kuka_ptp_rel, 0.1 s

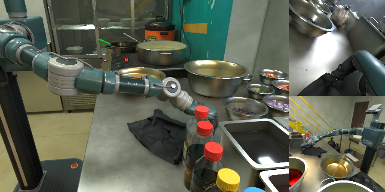R joints 76 45 -88 53 48 -33 49, 775 -399 822, 27 -8 -96, 92 -28 28, 0, tips 15 45 124, 25 51 126, 6 45 123, -10 43 56, -22 42 51. Torso joints 614. Camera 474 -988 1253, 10 90 -43, 99 -12 0

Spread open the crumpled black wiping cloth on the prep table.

SET_thumb({thumb_x -2.5, thumb_y -19.0, thumb_z 10.0})
SET_index({index_x 3.5, index_y 14.5, index_z 6.0})
SET_middle({middle_x 1.5, middle_y 13.5, middle_z 5.5})
SET_ring({ring_x 0.1, ring_y -0.6, ring_z 1.5})
SET_little({little_x 0.1, little_y -1.5, little_z 3.1})
